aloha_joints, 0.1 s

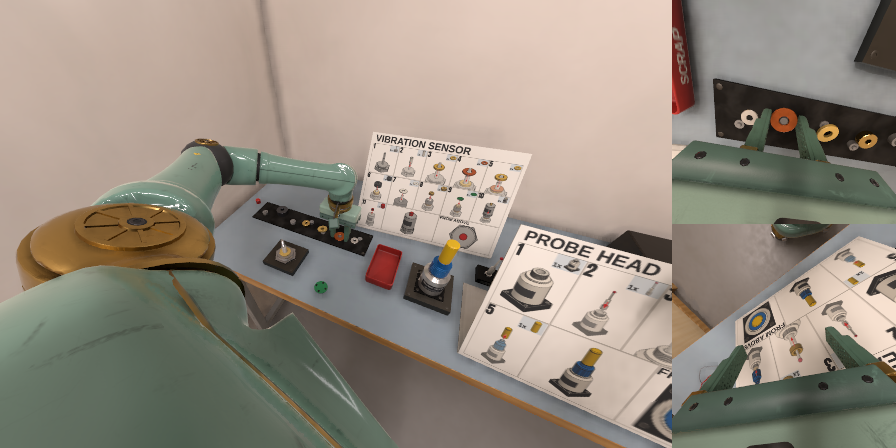R joints 121 33 -119 80 -96 97 -172, 548 -226 250, 0 0 -100, -5 100 0, 110. L joints 67 67 -81 96 102 -87 79, 438 406 23, 0 0 -100, -39 92 0, 35. Torso joints 368. Base. Head 48 45. Camera 110 61 547, 47 53 -71, 74 -67 0
[1.165, 1.172, -1.420, 1.680, 1.780, -1.523, 1.371, 0.32, 2.112, 0.571, -2.074, 1.395, -1.667, 1.685, -3.011, 1.00, 0.368, 0.000, 0.000, 0.000, 0.836, 0.784]

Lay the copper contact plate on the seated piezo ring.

[1.168, 1.175, -1.420, 1.684, 1.784, -1.529, 1.375, 0.29, 2.113, 0.571, -2.074, 1.396, -1.667, 1.685, -3.011, 1.00, 0.368, 0.000, 0.000, 0.000, 0.836, 0.784]
